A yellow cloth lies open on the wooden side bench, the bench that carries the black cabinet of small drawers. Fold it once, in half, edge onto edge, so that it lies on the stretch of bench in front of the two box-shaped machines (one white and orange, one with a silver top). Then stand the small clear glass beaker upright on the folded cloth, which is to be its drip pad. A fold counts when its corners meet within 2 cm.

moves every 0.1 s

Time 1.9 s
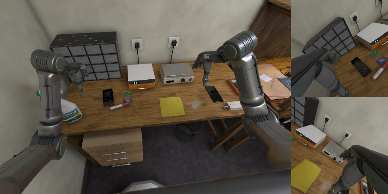C551 R571612378500600500488500599114t518487647i525624648m505625649r485625645l467623622e615619310 L419622371500600500512500401114t518513647i525376648m505376649r485375645l467377622e405631292

R500499499 L500499499
R500496499 L500497499
R500490499e497493501 L499491499e500491501
R499482499e497484501 L499482499e500482500
R499473498e497476501 L499473498e500474501
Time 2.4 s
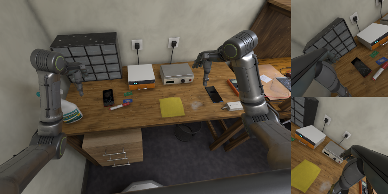C551 R571612378500600500488500599114t518487647i525624648m505625649r485625645l467623622e615618310 L419622371500600500512500401114t518513647i525376648m505376649r485375645l467377622e405631292

R499467498e498471503 L500467498e499470503
R500467498e499470504 L500467498e499470504
R500470499e498473503 L500470499e500472503
R500473499e498475501 L499473499e500474501
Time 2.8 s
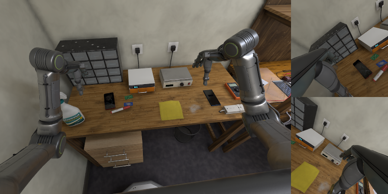C551 R571610378500600500488500599114t518487647i525624648m505625649r485625645l467623622e616617311 L419620371500600500512500401114t518513647i525376648m505376649r485375645l467377622e405630293

R499473499e497475501 L499473499e500474501
R499473498e497475501 L499474499e500474500
R499475498e497477500 L499476499e501475499
R500480498e496480497 L500481499e503478496
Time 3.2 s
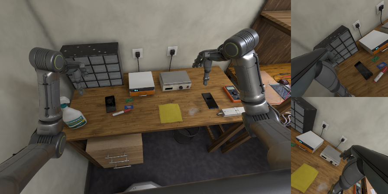C551 R571610378500600500488500599114t518487647i525624648m505625649r485625645l467623622e616618311 L419620371500600500512500401114t518513647i525376648m505376649r485375645l467377622e405630292

R500488499 L500488498
hold
hold
hold
